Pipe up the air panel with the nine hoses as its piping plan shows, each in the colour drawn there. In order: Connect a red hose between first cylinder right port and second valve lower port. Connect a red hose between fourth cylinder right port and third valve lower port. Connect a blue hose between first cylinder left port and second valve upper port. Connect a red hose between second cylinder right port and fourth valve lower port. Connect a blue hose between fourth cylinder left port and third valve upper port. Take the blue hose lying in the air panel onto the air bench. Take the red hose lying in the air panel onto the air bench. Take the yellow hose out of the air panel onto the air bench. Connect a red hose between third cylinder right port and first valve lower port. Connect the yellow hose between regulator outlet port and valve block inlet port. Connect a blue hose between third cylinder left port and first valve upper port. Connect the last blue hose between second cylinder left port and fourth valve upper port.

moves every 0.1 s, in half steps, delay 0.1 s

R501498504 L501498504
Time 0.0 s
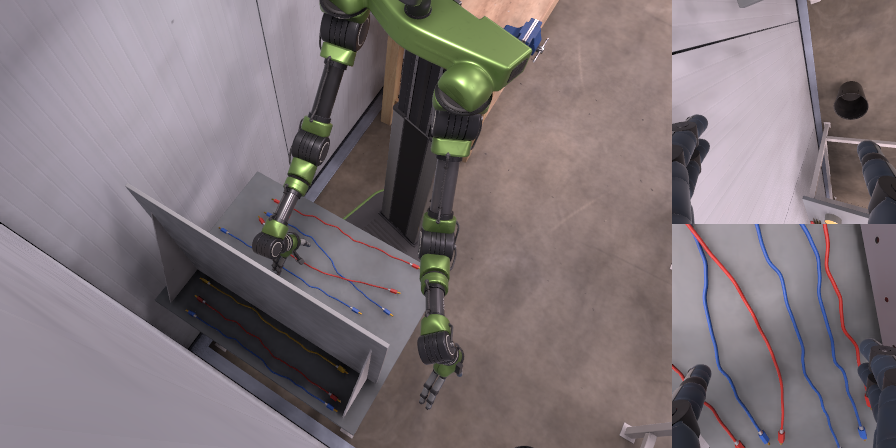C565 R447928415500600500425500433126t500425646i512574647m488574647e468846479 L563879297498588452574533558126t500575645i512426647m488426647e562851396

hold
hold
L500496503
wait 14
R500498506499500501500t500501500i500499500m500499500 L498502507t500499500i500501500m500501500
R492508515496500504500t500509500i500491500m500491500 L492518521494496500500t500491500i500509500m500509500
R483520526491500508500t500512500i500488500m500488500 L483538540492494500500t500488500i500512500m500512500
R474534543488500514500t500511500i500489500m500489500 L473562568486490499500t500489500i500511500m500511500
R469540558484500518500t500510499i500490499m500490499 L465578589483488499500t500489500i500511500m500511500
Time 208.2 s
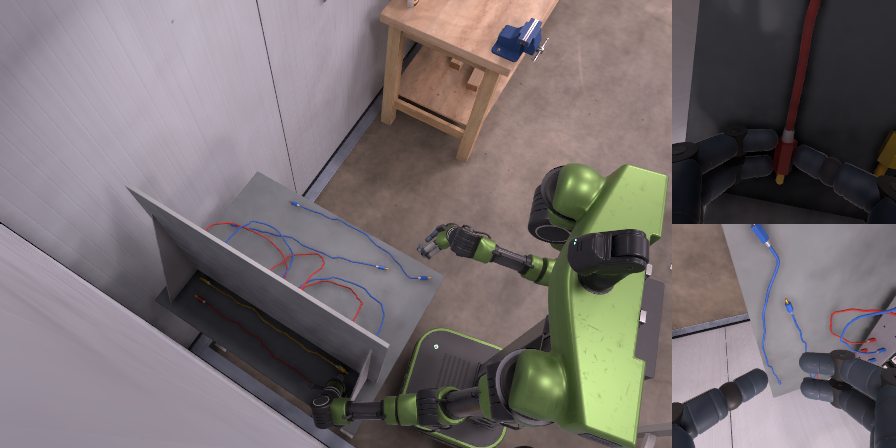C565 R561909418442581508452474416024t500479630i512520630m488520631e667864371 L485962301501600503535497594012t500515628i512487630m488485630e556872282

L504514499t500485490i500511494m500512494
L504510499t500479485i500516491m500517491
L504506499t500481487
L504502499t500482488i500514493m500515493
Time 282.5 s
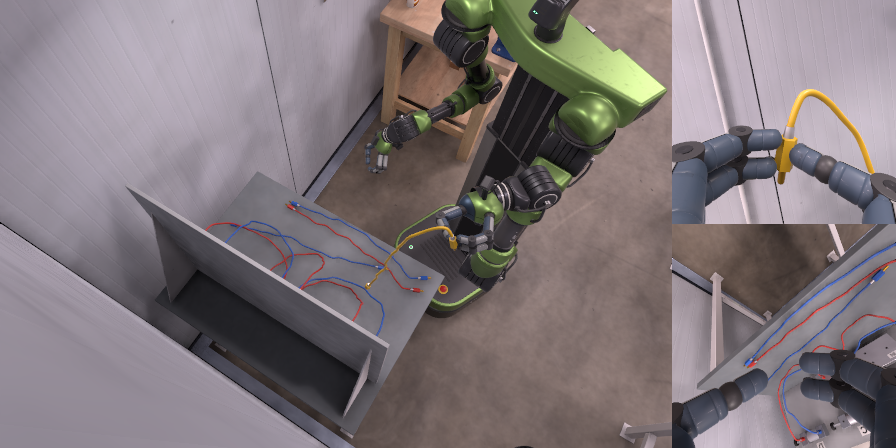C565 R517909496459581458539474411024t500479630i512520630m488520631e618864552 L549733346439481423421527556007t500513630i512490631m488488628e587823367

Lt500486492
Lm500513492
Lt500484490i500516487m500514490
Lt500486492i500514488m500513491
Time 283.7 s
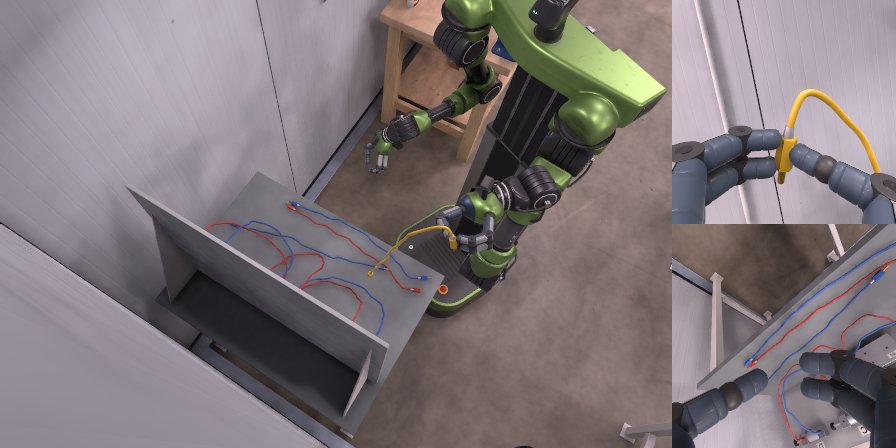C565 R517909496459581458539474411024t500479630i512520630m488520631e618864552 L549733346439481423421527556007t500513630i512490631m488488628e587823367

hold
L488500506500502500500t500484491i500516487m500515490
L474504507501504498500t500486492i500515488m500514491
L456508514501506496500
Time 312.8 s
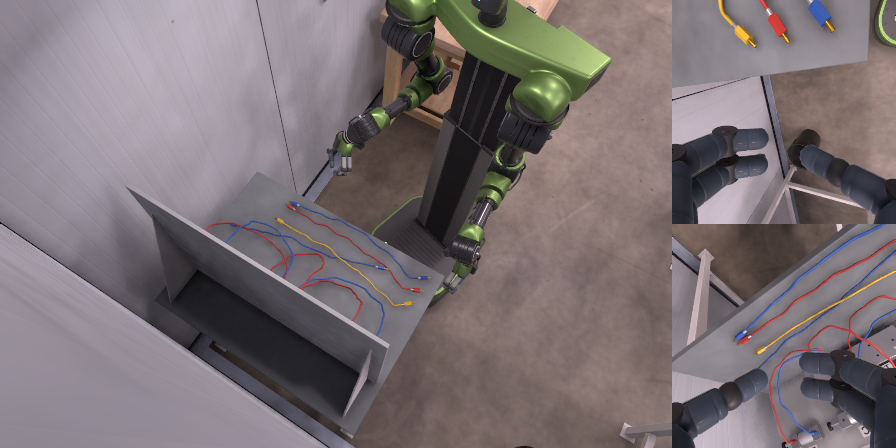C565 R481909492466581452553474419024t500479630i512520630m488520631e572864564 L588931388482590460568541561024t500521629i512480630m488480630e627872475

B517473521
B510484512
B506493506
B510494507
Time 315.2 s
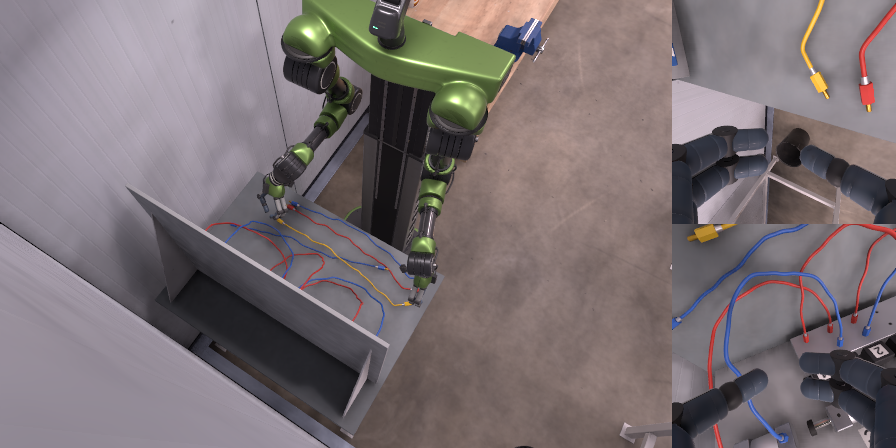C565 R428909448480581445573474436024t500479630i512520630m488520631e495864542 L558931377493590457549541577024t500521629i512480630m488480630e572872472

R516510519501510497500 L502506508502496499500
R528522535504520494500 L501512515504494498500
R545538556505532491500 L501520524504488496500
R557548570508540489500 L501524529506486495500
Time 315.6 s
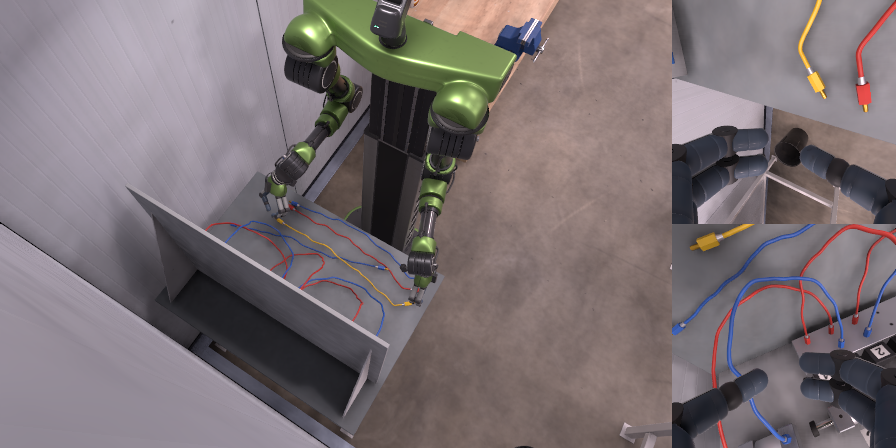C565 R431911451478582447568474432024t500479630i512520630m488520631e494862546 L558932379495590458547540579024t500521629i512480630m488480630e572871472

R561556575507544488500 L501528533508484494500
R560558573509548487500 L501530533508482494500
R555558566509548487500 L502532530509482496500
R550558560509550487500 L500532527509482496500
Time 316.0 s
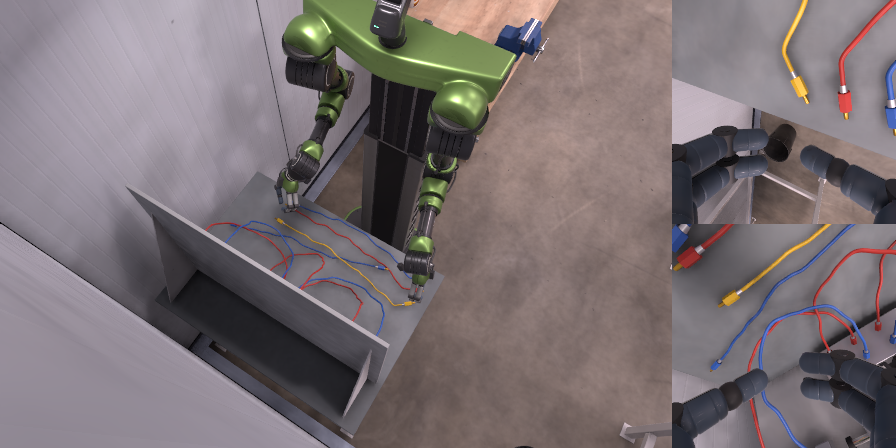C565 R440919463472585456548472417024t500479630i512520630m488520631e485858556 L559937384501592461541535584024t500521629i512480630m488480630e574871473

R544560552509550487500 L501530524511482495500
R540560545511550486500 L500530522510482493500
R535560539511548486500 L499530521510482493500
R531560531509548487500 L501532520508482494500
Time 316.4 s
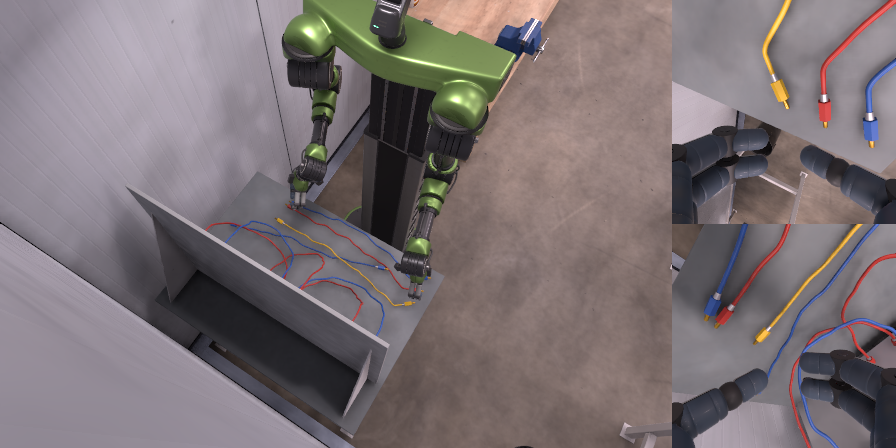C565 R446928470468589466525474407024t500479630i512520630m488520631e479859557 L559941387507594466535530589024t500521629i512480630m488480630e575871472

R526560525508548485500 L502532517508482494500
R520560517508550485500 L501532515509482496500
R514560511508550485500 L500530513509482496500
R510560502508550485500 L499530512509482496500
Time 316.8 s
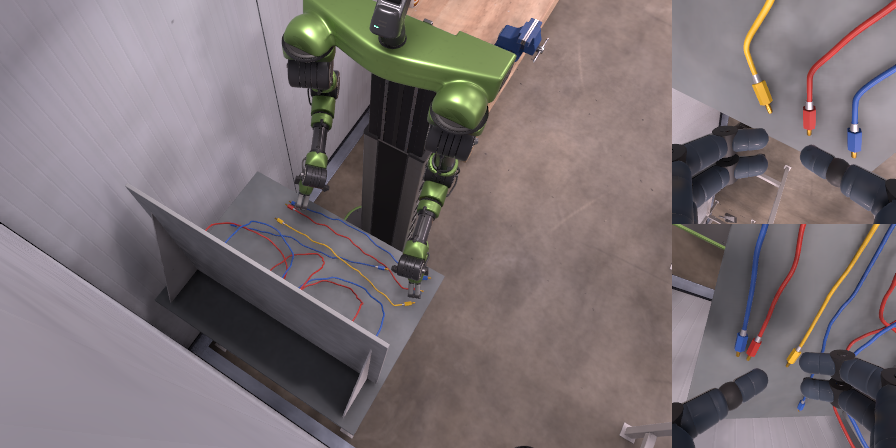C565 R450938475468592479497477403024t500479630i512520630m488520631e478861552 L559946390514595471526525593024t500521629i512480630m488480630e575872469

R504560496509548487500 L500530509508484494500
R500560491509548487500 L499532507510484493500
R493556486509544487500 L500530504509484496500
R490550485507540488500 L499526503509484496500
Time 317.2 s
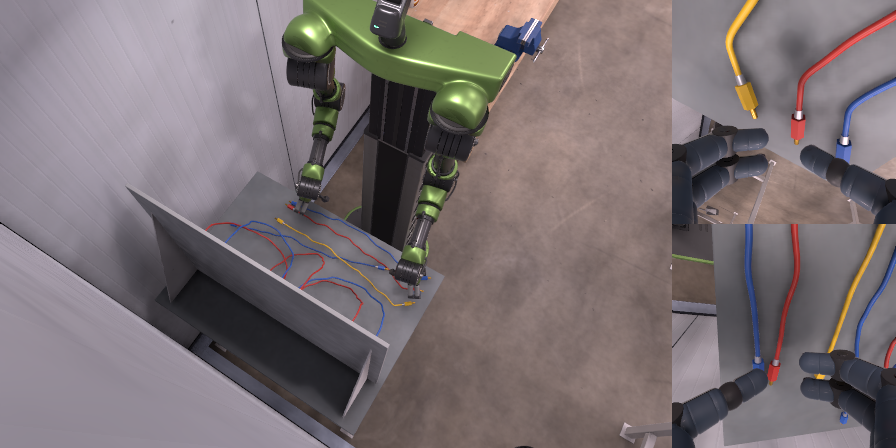C565 R452947475471595492469483406024t500479630i512520630m488520631e482866543 L559951392519595477518519596024t500521629i512480630m488480630e574873466

R489540483506532490500 L501520502507488496500
R493530486503526492500 L501514502505492497500
R496518491 L500508500
R498508496501508497500
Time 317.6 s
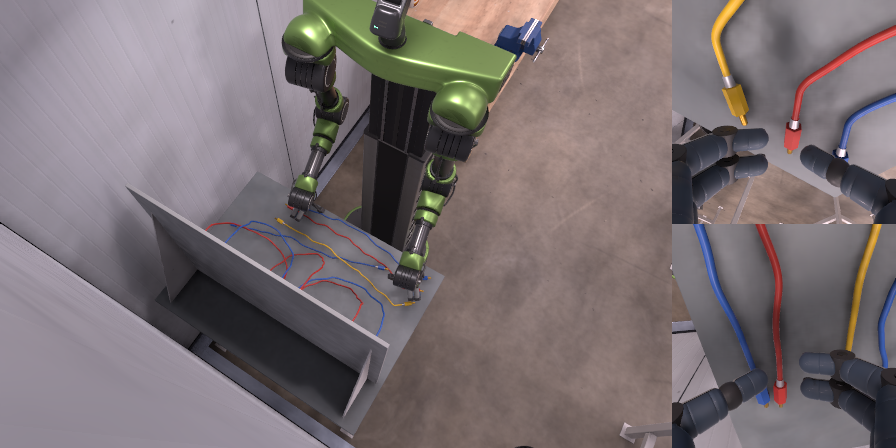C565 R450955473476597501451489414024t500479630i512520630m488520631e484870533 L559955392523596483511515598024t500521629i512480630m488480630e572874462

L501502502500498500500
hold
R501500502
hold
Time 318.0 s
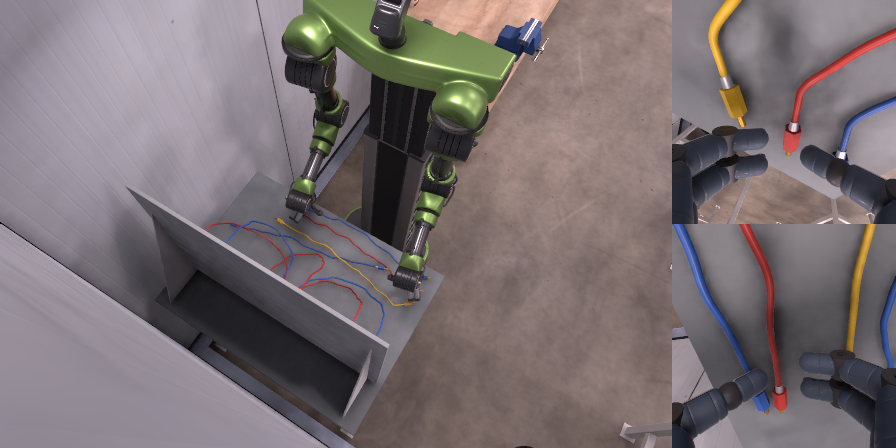C565 R450956472477597502447490416024t500479630i512520630m488520631e484871532 L559956393523596484510514598024t500521629i512480630m488480630e572874462

R501502502
R498514501
R498526501
R498532501
R500530500
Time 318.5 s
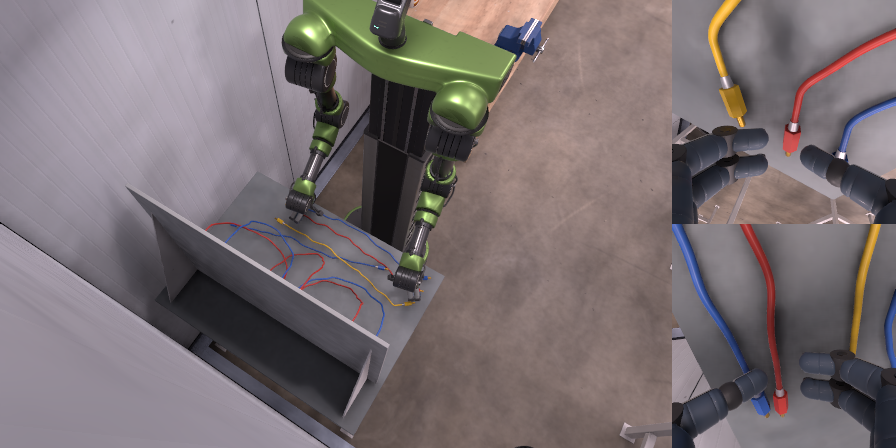C565 R450958473477597502448490415024t500479630i512520630m488520631e484871531 L559956393523596484510514598024t500521629i512480630m488480630e572874462

R498522496
R496514491
R488508481
R480506469
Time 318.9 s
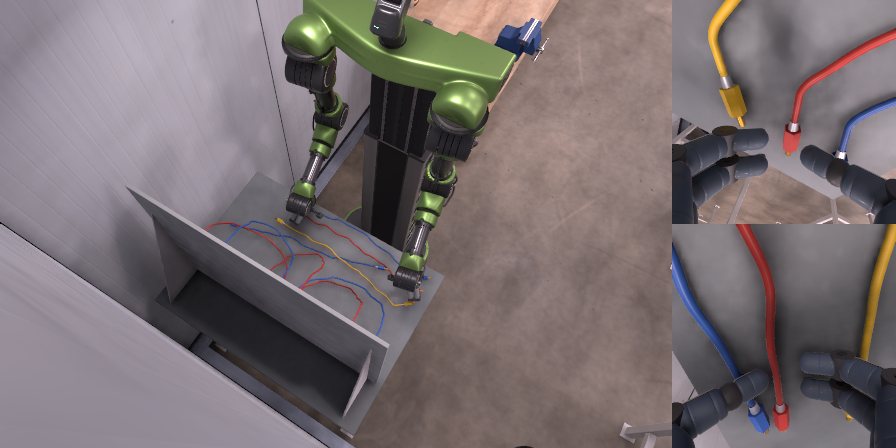C565 R450961472477597503448490415024t500480629i512520630m488520631e483871529 L559956393523596484510514598024t500521629i512480630m488480630e572874462

R475506463
R475504463
R479492475499502503500t500498502
R480478492500504504500
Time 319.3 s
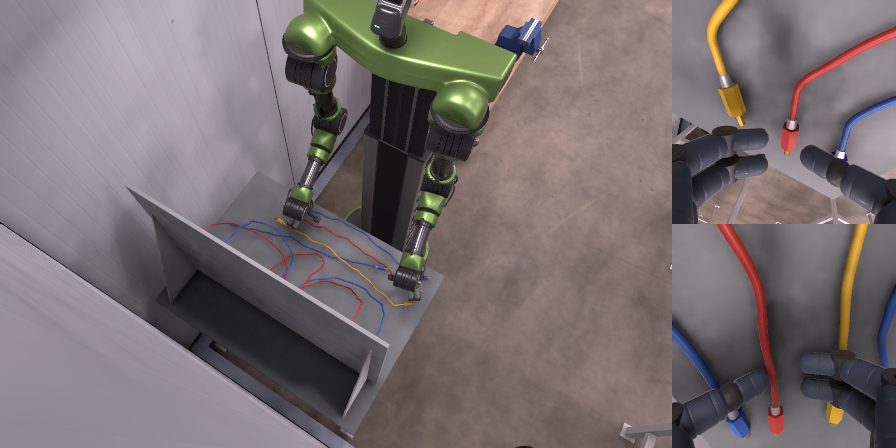C565 R447961467477597503447490415023t500480628i512520630m488520631e482873524 L559956393523596484510515598024t500521629i512480630m488480630e572874462

R476470514501506506500
R467466532503508505500
R462474541503506505500t500500499
R460484542503506505500t500501499
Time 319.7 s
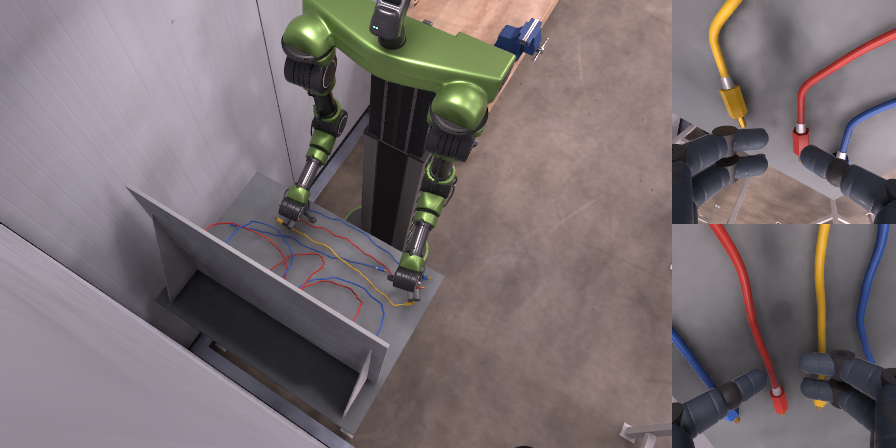C565 R443958468475597504445489417025t500478630i512520630m488520631e483873524 L559956392523596484510514598024t500521629i512480630m488480630e572874462

R467494536
R474498528
R484500517501502502500
R491500509
